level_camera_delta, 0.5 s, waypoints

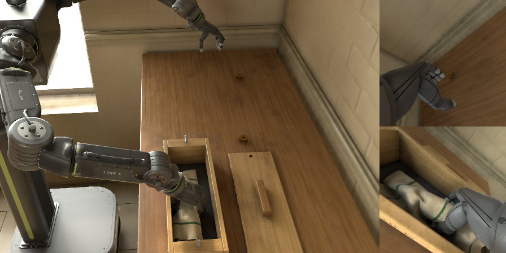R -4 868 744, -11 99 12, 99 10 10, 30, tips 13 15 104, 18 61 105, 3 54 104, -10 55 102, -23 53 92. L 79 730 1402, 0 100 1, -97 0 -24, 57, tips 13 -4 104, 18 -74 105, 3 -74 105, -11 -75 102, -24 -76 91. Base. Camera 893, 0 62 78, 100 0 0

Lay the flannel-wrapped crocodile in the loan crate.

R500500500500500501486t500513498i499489498m500498499r500498500l500501500 L500500499499501501501t500500500i500500500l500501501 B500500500
